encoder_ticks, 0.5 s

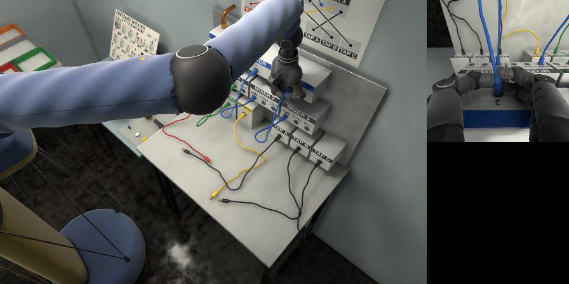R joints 102 46 -114 73 -72 9 26, 927 -497 1160, 12 0 -99, -3 100 0, 6, tips 0 -17 158, 15 6 160, -15 16 159. Torso joints 922. Base. Camera 255 -969 1961, 35 49 -80, 76 -64 -6
3207,2573,756,2881,1231,2149,2346,6,0,-17,158,15,6,160,-15,16,159,922,0,0,2048

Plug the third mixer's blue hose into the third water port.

3206,2564,755,2867,1230,2154,2340,0,0,-6,152,15,-2,154,-15,7,156,922,0,0,2048
